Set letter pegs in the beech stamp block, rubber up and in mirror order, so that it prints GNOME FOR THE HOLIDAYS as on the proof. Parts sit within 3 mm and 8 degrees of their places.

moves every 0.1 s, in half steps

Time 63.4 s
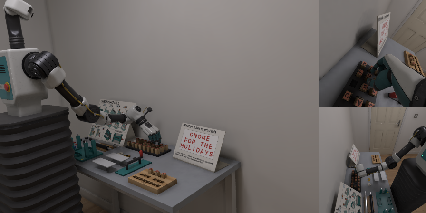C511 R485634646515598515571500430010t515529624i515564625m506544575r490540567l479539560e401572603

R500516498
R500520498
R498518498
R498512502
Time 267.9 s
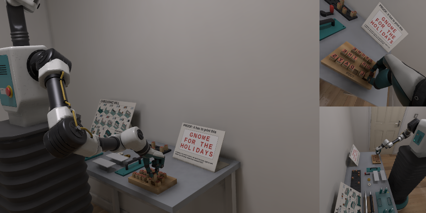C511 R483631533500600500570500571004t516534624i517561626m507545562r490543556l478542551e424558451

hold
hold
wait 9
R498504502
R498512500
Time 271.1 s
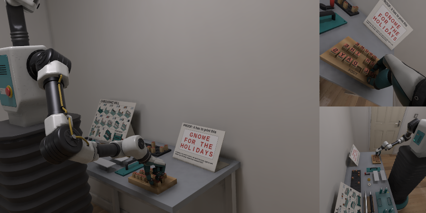C511 R483639532500600500570500571007t516532624i516562626m507545562r490543556l478542551e419565456

Rt499495500i499505500m500499505r500498504l500498504
Rt499497500m500499506l500499503
Ri498505500m500500506r500498507l501498505
R500496504m500500504r500500504l500500503
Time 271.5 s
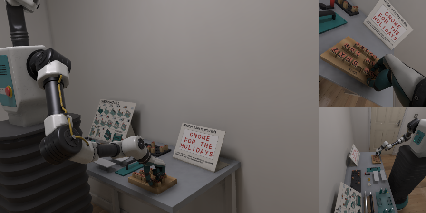C511 R483639532500600500570500571013t516527624i516565625m507544568r490541560l478540555e418565456

R502488504m500501504r500500504l500500503
R502478502i499504500m500500502l500500502
R502470502m499500502r500500502
R500468506t500502500i500498500m499499503r500499502l501499502
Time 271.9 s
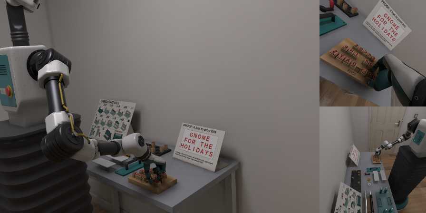C511 R483636532500600500570500571015t516527624i514569625m507544572r490541564l478540558e421562454

R503470524t500505499i501496499m500499502
R508472548t499502500i500497500m500500502
R519474585502500502500t500504499i501497499m500501500
R526474617t500509497i501492498m500500498r500500498l500501498
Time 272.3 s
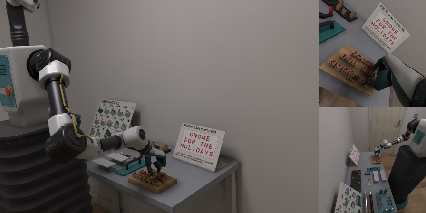C511 R485631540499600500570500571010t515530624i515566625m506544574r490540566l479539559e422567459

R530476639500500504500t500501500i500500501m500500501r500501500l500500501
R529480645500498506500t500504499i500496499m500500499r500500499l500500499
R527484647t500494502i499502501m500500501r500500501l500500501
R525488647500498504500m500500501
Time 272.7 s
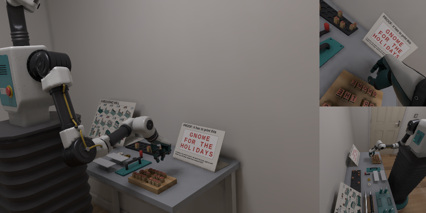C511 R490628564496600501570502572003t515535623i516562624m506543573r490540565l478539559e420585493

R519492647500498504500
R515494647
R509498646
R503502648498500498500
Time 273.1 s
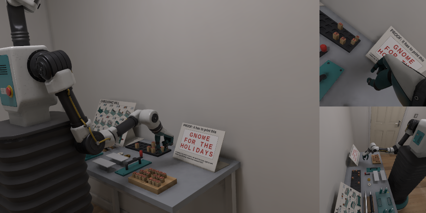C511 R494627596493600501569504572009t515530624i515564625m506543574r490540566l478539559e421586526

R497506648498500496500
R493508646500500494500
R490512638500502492500
R488514628500502492500
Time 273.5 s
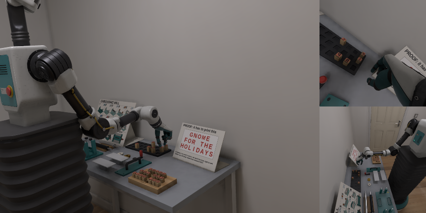C511 R493629624496600499569503572009t515530624i515564625m506543574r490540566l478539559e422576551

R487518602502502492500
R490520572502502494500
R493520536
R498516512
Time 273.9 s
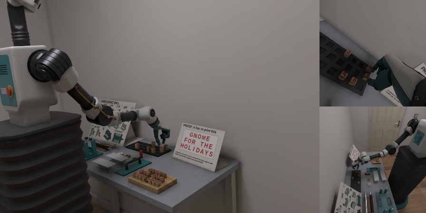C511 R492633641499600499569501572009t515530624i515564625m506543574r490540566l478539559e425566564

R500510498502502498500
hold
hold
hold
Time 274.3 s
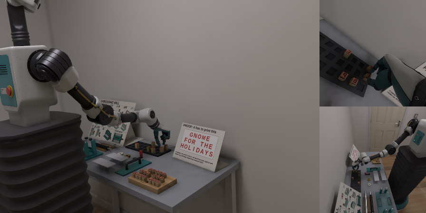C511 R492635641500600500570500571009t515530624i515564625m506543574r490540566l478539559e426566564

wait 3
R496496498
R496494496
hold
hold
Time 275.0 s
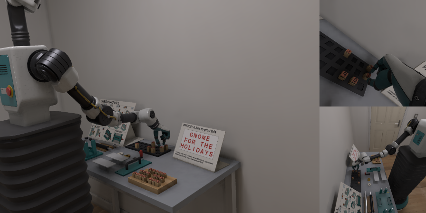C511 R492634640500600500570500571009t515530624i515564625m506543574r490540566l478539559e425567563

hold
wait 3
R498506500
R496514500
R496520500
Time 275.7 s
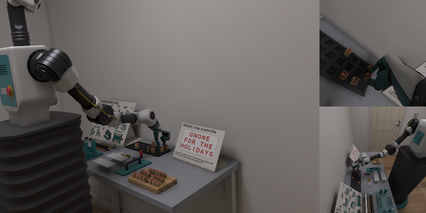C511 R492636640500600500570500571009t515530624i515564625m506543574r490540566l478539559e426566564

R498520500
R498514500
R498506500t500505500i501496500
hold
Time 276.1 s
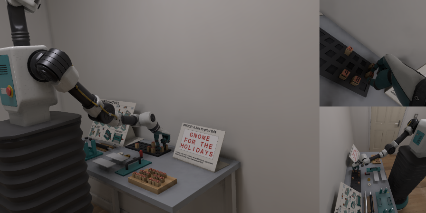C511 R492639640500600500570500571007t515532624i516563625m506543574r490540566l478539559e427565565

Rt500505500i500496500
Rt500503499i500498499
Rt501509497i501491497m500500498r500500498l501500498
Rt501515495i502485495m500500497r500500497
